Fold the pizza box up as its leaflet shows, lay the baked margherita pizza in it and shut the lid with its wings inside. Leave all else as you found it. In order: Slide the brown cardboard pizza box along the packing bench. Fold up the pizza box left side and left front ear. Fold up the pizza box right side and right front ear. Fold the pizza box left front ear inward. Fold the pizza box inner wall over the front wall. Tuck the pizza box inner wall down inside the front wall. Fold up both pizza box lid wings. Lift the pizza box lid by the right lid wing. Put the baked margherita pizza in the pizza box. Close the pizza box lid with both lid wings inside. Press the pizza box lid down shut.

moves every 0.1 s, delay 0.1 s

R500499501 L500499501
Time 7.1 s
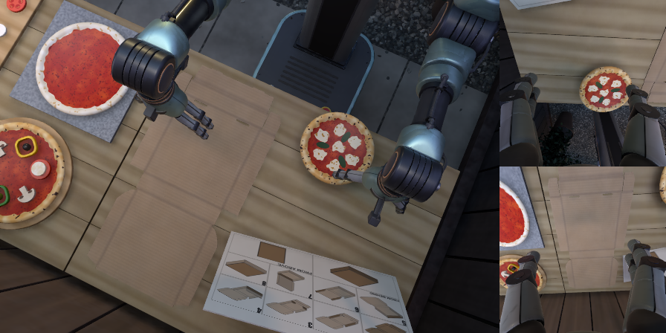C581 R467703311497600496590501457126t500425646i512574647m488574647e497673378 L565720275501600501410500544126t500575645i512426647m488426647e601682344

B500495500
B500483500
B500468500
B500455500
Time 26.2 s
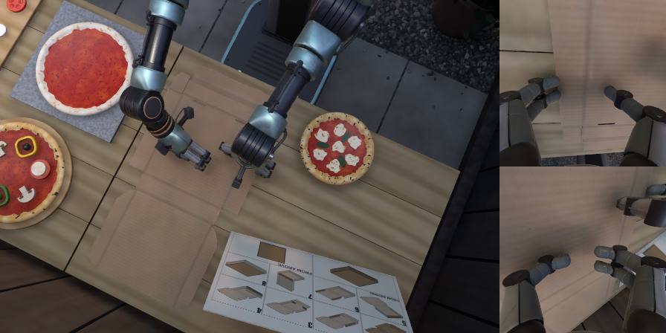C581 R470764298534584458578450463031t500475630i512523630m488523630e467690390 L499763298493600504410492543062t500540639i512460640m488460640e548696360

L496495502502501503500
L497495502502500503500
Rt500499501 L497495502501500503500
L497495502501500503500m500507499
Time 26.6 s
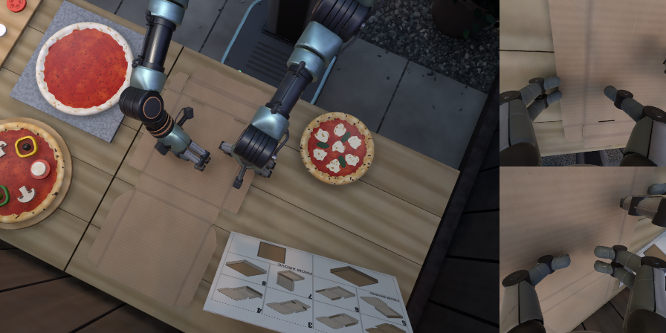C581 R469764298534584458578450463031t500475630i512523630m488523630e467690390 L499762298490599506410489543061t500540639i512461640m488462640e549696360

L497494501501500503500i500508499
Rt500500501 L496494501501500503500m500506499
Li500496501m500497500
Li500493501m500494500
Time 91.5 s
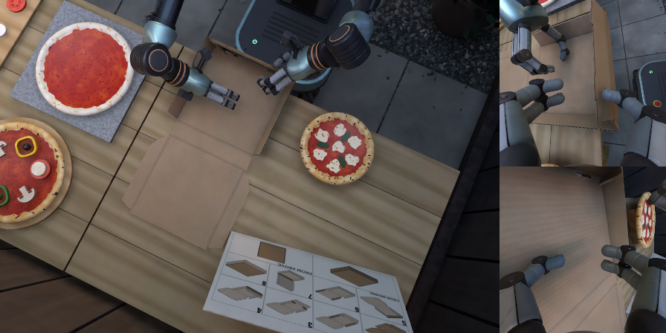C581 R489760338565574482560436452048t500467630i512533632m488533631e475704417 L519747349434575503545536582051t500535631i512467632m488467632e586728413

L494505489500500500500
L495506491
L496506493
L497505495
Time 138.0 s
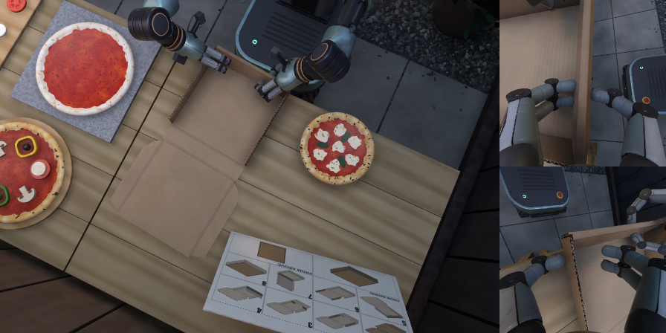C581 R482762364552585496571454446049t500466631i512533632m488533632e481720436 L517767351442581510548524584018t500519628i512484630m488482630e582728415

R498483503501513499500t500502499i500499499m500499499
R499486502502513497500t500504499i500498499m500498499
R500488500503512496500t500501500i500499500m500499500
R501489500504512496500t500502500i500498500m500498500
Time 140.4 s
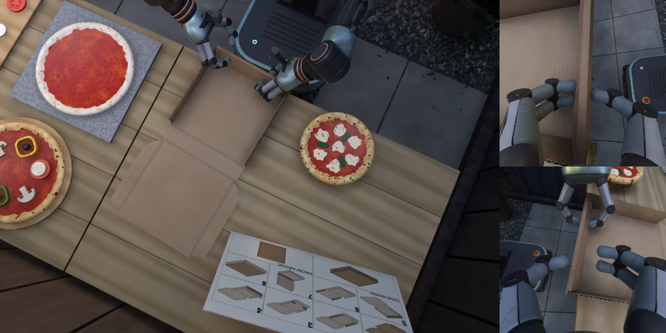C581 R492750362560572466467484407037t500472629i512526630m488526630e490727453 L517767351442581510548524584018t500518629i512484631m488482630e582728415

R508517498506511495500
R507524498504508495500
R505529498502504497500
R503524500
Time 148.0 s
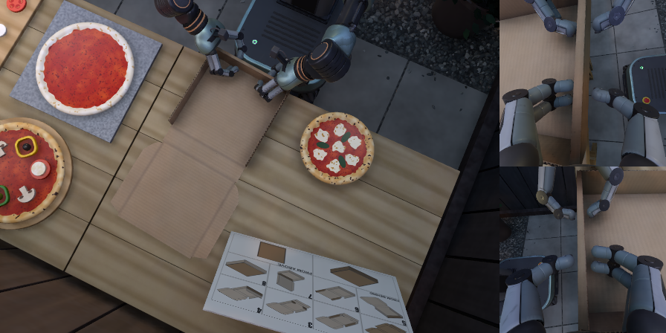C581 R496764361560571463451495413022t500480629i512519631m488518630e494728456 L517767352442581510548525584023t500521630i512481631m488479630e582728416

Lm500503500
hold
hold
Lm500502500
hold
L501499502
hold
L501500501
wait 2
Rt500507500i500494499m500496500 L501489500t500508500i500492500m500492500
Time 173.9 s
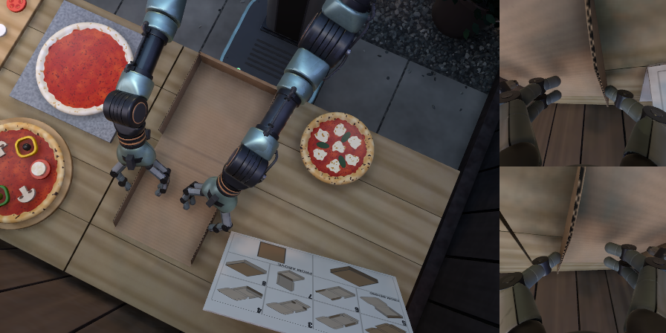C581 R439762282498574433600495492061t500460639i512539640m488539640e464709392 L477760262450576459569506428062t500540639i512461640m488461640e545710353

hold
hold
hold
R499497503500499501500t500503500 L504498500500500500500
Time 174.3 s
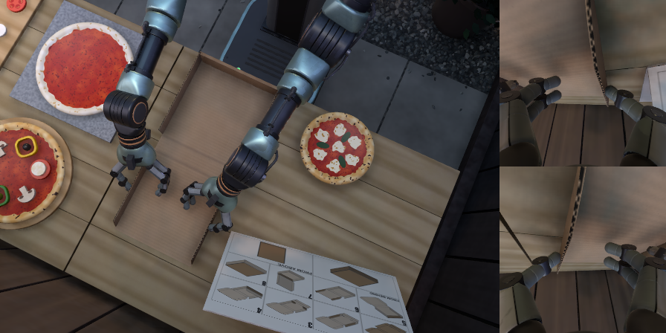C581 R439763282498574433600495492061t500460639i512539640m488539640e464709392 L477760262450577459569506428062t500540639i512461640m488461640e545710353

R496498506501499501500 L509498499500500499500
R493497506501500502500 L510497498499500498500
R492496505 L509495498499500498500
R493496505500502499500t500501500 L507490499
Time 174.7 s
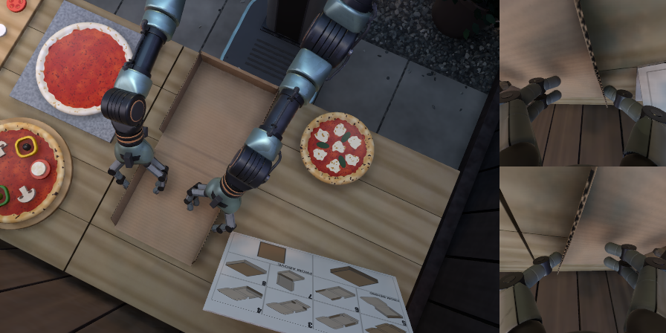C581 R437762283497574433600497492060t500461639i512539640m488539640e463710392 L479759261451577459569505428061t500539639i512461640m488461640e546710353

R494497504499504497500 L506486501t500499500
R496499503499506496500t500498500 L506481507501500502500t500501500
R497500502498507495500 L508478514502500504500t500502500
R498500501498507495500t500498500 L509480518502500505500
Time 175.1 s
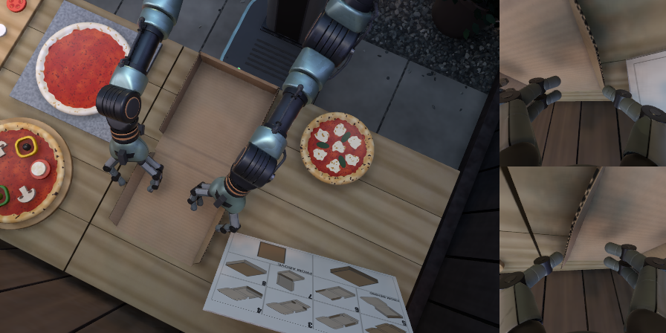C581 R434761284496574433599494487059t500462639i512539640m488539640e462711394 L482754261451577459569505428059t500537639i512461640m488461640e548712354

R498500501499507495500 L509483519503500506500t500502500
R498499501499507495500t500499500 L510486520505500506500
R499500500499507495500 L509488521505500506500
R499501500499507495500 L509489524505501507500
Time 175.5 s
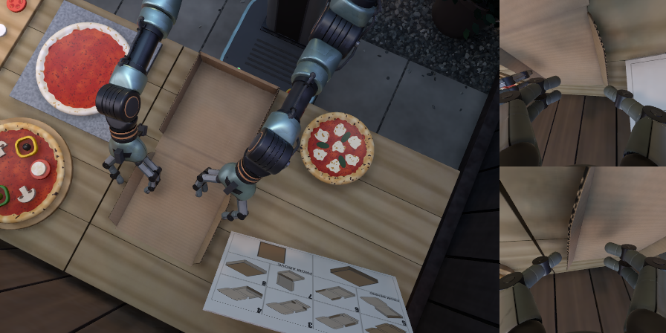C581 R433762284494573432596486476061t500460639i512539640m488539640e462711394 L487747269445575463568515428061t500540639i512461640m488461640e552718361

R500500499499507495500 L509490526506501507500
R500500499499507495500 L508491527506500507500
R500500499499507495500 L507492526506500507500
R500500500499507495500 L507494527506501506500
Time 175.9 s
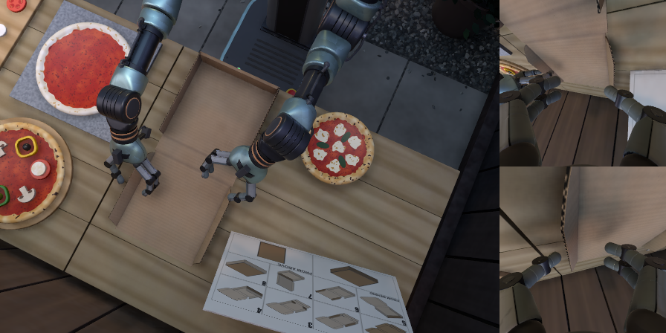C581 R433763283493573432592478467062t500460639i512539640m488539640e462711394 L490743280437572469566527430062t500540639i512461640m488461640e557722368

R500500499500506496500 L506496527505501506500
R500500500500504498500 L506498527506501507500
L505499527507501507500
L502499527508501507500
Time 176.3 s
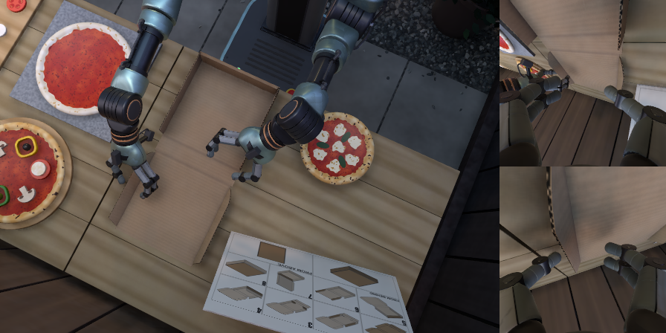C581 R433763283491573432587472459062t500460639i512539640m488539640e462710393 L493742292430568476562540432062t500540639i512461640m488461640e562726376

L500499528508501507500
L499499529508502507500
L498500530508502507500
L497500529508502507500
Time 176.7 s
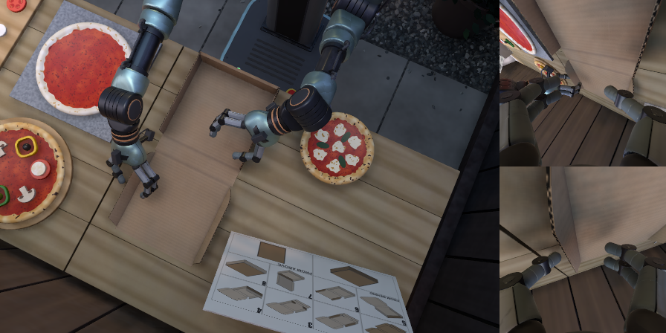C581 R433763283491573432587472459062t500460639i512539640m488539640e462710393 L494742304423562485556554437062t500540639i512461640m488461640e566728383

L496499530508502507500
L496499530508502507500
L497500528508502507500
L499501527509502507500
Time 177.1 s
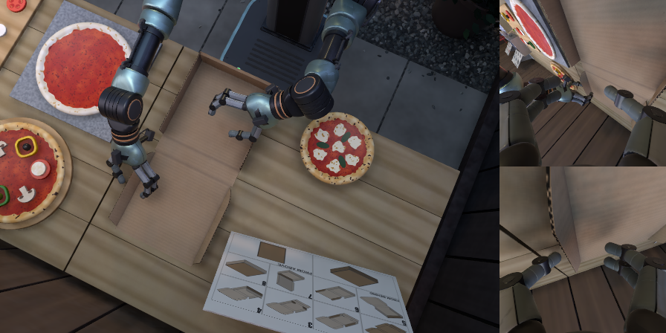C581 R433763283491573432587472459062t500460639i512539640m488539640e462710393 L492742315418556493549565442062t500540639i512461640m488461640e567729392

L500500525509502507500
L501501523508502506500
L503502521506501505500
L504508520
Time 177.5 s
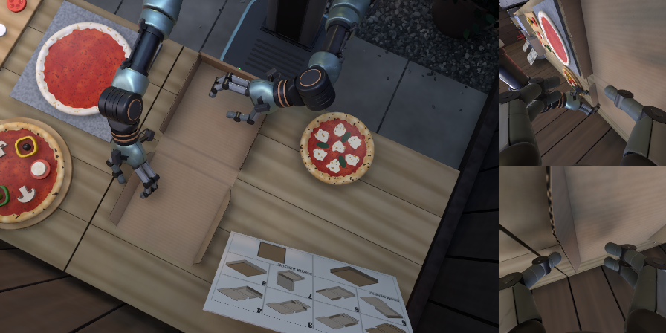C581 R433763283491573432587472459062t500460639i512539640m488539640e462710393 L492744327412547503540578452062t500540639i512461640m488461640e570729399

L504515519501501501500
L504522517
L505525514
L504523510
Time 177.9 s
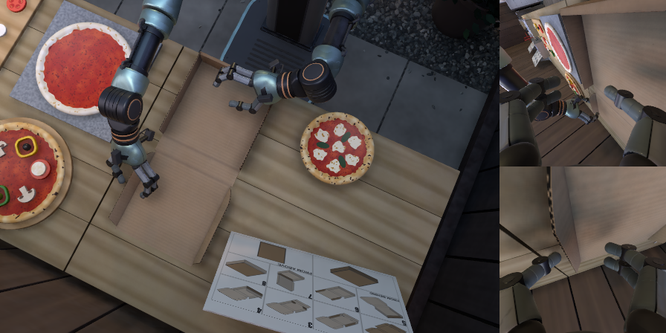C581 R433763283491573432587472459062t500460639i512539640m488539640e462710393 L494750335411545505538580454062t500540639i512461640m488461640e573728406

L503519506
L502513503
L501508501
L500505500
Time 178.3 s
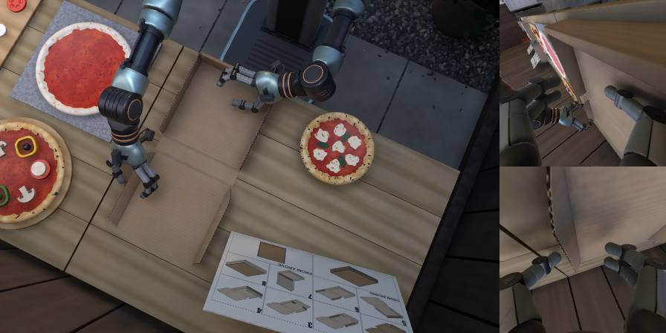C581 R433763283491573432587472459062t500460639i512539640m488539640e462710393 L495758338411545505537580454062t500540639i512461640m488461640e575728408

L501504501
L501503502
hold
hold
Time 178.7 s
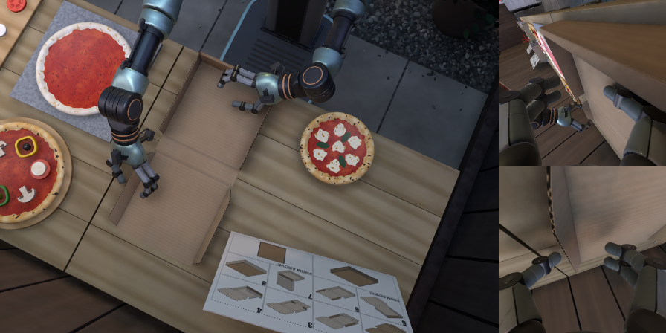C581 R433763283491573432587472459062t500460639i512539640m488539640e462710393 L495760338411545505537580453060t500538638i512461640m488461640e575728408

R499502500499500497500t500502497i500496494m500496494 Lt500503501
R497505500498500495500t500505493i500495493m500495493 Lt500504501
R496506501497500494500i500496493m500495493
R496505501497500494500t500503496i500496496m500496496
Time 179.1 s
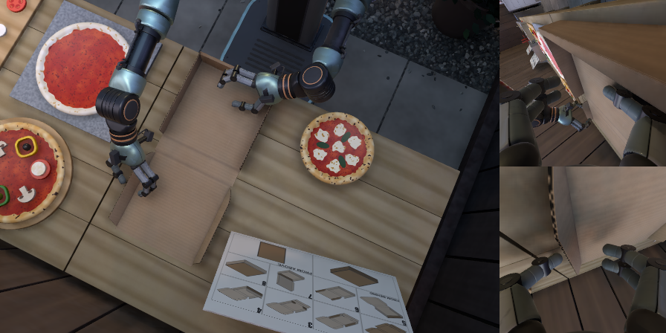C581 R432765282494572431585468459053t500464634i512534634m488534634e460710393 L495760338411545505538580453060t500538639i512461640m488461640e575728408

R496505500497500495500t500501498i500495498m500496498 Lt500504500
R496505500498500495500t500501498i500495499m500496499 Lt500505500
Rt500502498
Rt500502499i500494499m500494499
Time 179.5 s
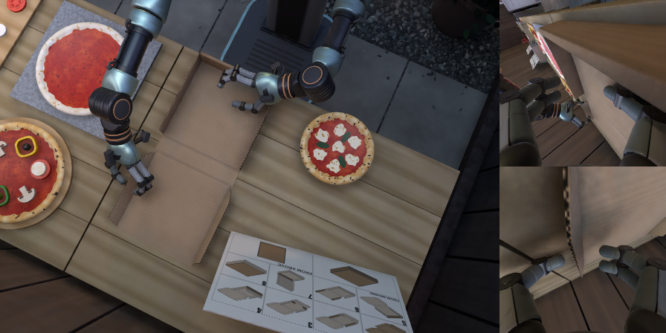C581 R430766282499569428582460460044t500468629i512529631m488529631e456709393 L495760338411545505538580453061t500539639i512461640m488461640e575728408

Rt500502500i500494499
R501504501t500506501i500495500m500495500 Lt500504501
Rt500506501i500495500m500495500
Ri500495500m500495500
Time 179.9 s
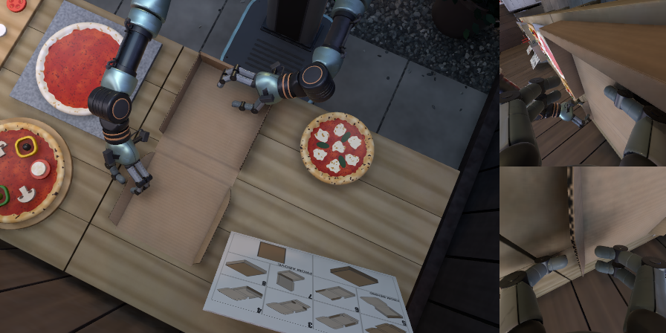C581 R430766283498570428583460460034t500472629i512523631m488524631e456708393 L495760338411545505537580453062t500540639i512461640m488461640e575728408

Rt500503501i500495500m500495500 Lt500504500
Rt500503500i500495500m500495500
Rt500504500i500495500m500495500 Lt500505500
Rt500504500i500495500m500495500
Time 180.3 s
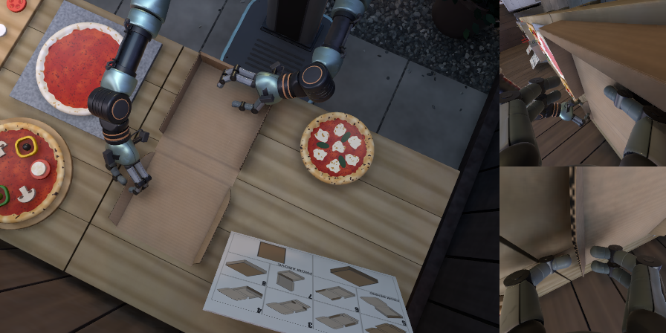C581 R430767282499570428583460460025t500476629i512518631m488519631e456708393 L495760338411545505538580453061t500540639i512461640m488461640e575728408

Rt500504500i500495500m500495500
Rt500504500i500495500m500495500
Rt500505500i500495500m500495500
Rt500505500i500495500m500495500
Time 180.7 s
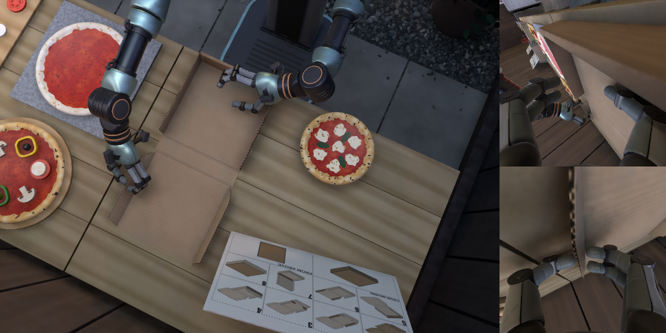C581 R430767282499569428583460460013t500482629i512511631m488512631e456708393 L495760338411545505538580453061t500540639i512461640m488461640e575728408

Rt500505500i500495500m500495500
Rt500505500i500495500m500495500
Rt500505500i500501500m500496500
Rt500500499i500498499m500499499
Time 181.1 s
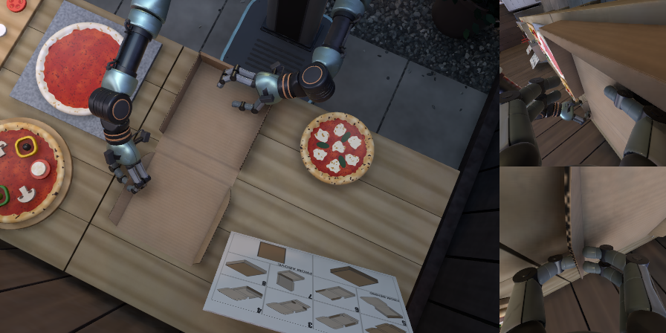C581 R431767282500569428582459460003t500487630i512507631m488507631e456708393 L495760338411545505538580453061t500540639i512461640m488461640e575728408

Rt500503497i500495497m500498498 L501503501
Rt500506496i500492496m500496497 Lt500505500
Rt500507495i500491495m500495496 L501504501
Rt500508496i500491495m500494497 L501505501t500506501
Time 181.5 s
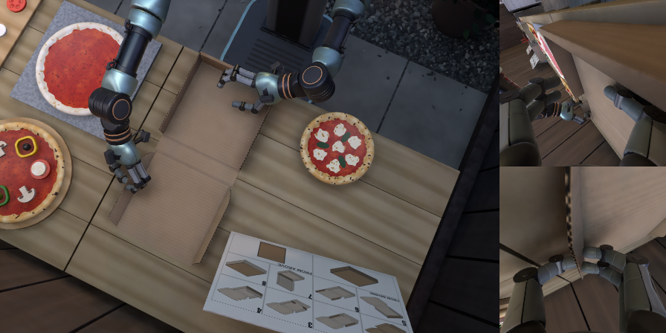C581 R431767282500569428582459460000t500489629i512507631m488505629e456708393 L495760338411545505538580453061t500539639i512461640m488461640e575728408

hold
L501505501
Rm500493497 Lt500508501
L501505502501500501500
R500500500500500500500 Lt500509501
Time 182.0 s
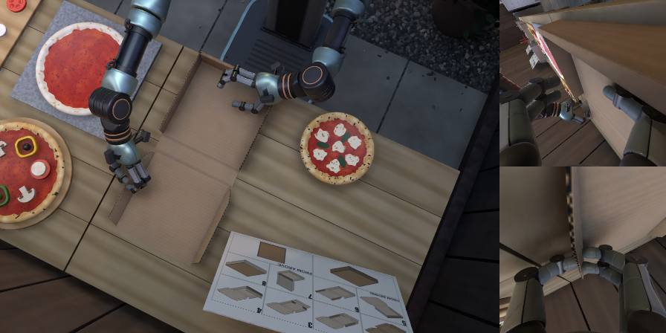C581 R431767282500569428582459461000t500489628i512506631m488505630e456708393 L495760337411545505538580453060t500538639i512461640m488461640e575728408

hold
Lt500509500
R500498501499500500500 Lt500510500
R500495501498500501500
R500492501496499502500
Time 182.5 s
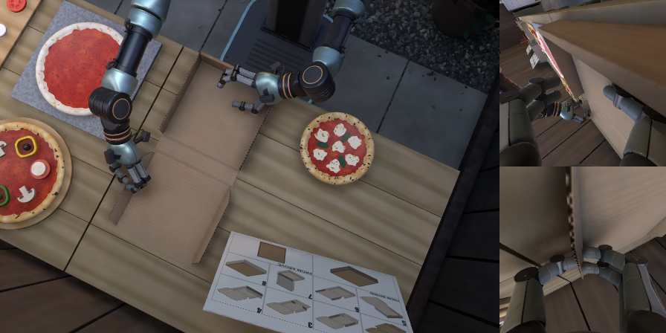C581 R431767283500569427582459461000t500489629i512506631m488505630e456709393 L495760338411545504538580453060t500538639i512461640m488461640e575728408

R501489502495499503500 Lt500511500
R501487503494498503500
R502486503493498503500
R502487504493498504500 L501506501t500511500
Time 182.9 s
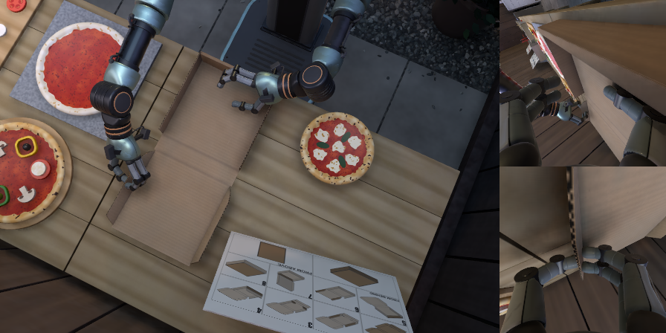C581 R431763283499563423584459465000t500489629i512506631m488505630e458713397 L495760338411545504538580453061t500539639i512461640m488461640e575728408

R502486504493498504500
R502487505494498504500 Lt500512501
R502487506494498504500
R503487506495497503500
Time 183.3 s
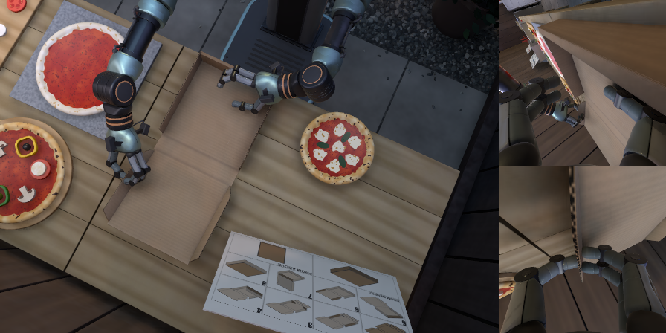C581 R432758285498556417587461471000t500489629i512506631m488504630e461717403 L495760338411545504538580453060t500539639i512461640m488461640e575728408

R503487506495497503500
R503488507495496503500
R504488507495496503500 Lt500512500
R504488508495496502500
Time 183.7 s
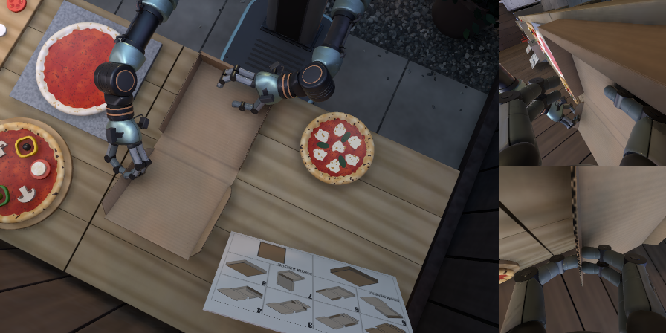C581 R433753288499548412591463479000t500489629i512505631m488504630e462720408 L495760338411545504538580453061t500539639i512461640m488461640e575728408

R505488509495496502500
R505489509495496503500 Lt500513501
R505490509496496503500
R505490510496495503500
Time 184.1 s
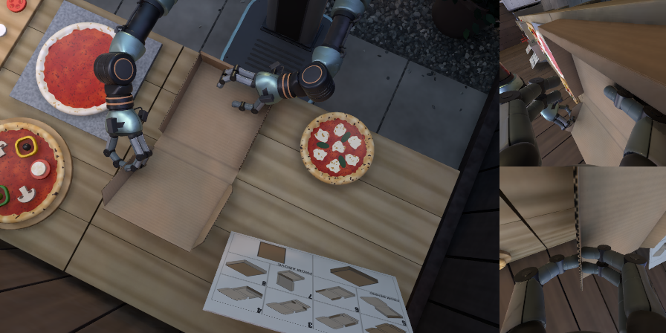C581 R434748291503541409593466487000t500489629i512505630m488504630e463722413 L495760338411545504538580453061t500539639i512461640m488461640e575728408

R505491510496496503500
R505492510497496504500
R505493510497496504500
R505493511497496504500 Lt500513500
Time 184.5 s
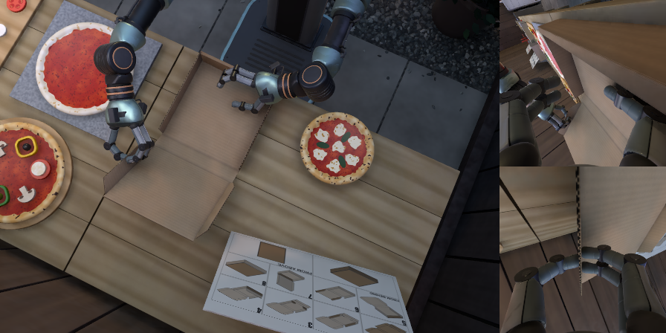C581 R436744294506536407595469494000t500489629i512505630m488504629e464724417 L495760338411545504538580453061t500540639i512461640m488461640e575728408

R506494512498496504500
R506495512498496504500
R506496512498496504500
R506496512499496504500 Lt500514500
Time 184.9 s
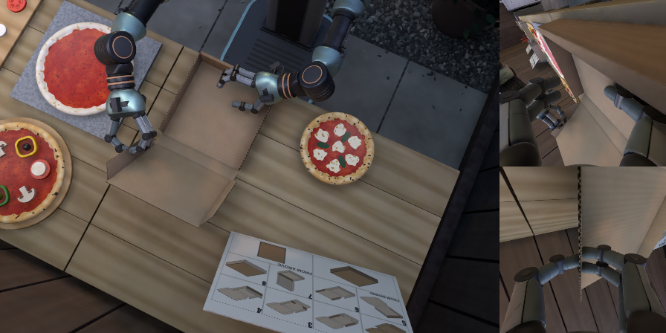C581 R438741299510532406597476502000t500489629i512505630m488504629e465726422 L495760338411545504538580453061t500540639i512461640m488461640e575728408

R507497513499496504500
R507498513499497504500i500494497m500494496
R507499513500497504500
R507500513500496505500
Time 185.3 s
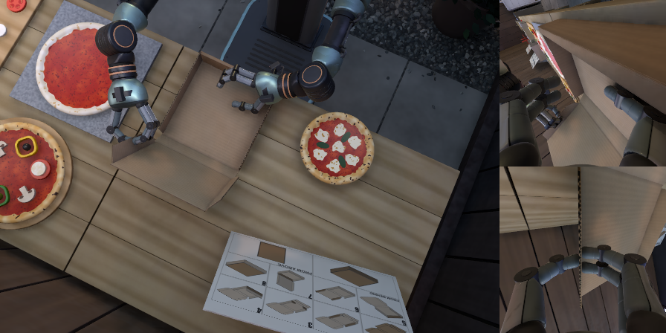C581 R440739304512530405598482507000t500489630i512505630m488503629e466727427 L495760338411545504538580453062t500540639i512461640m488461640e575728408

R507501513500497505500
R507502513500497505500
R507502512500497504500 Lt500513501
R505503508500498503500
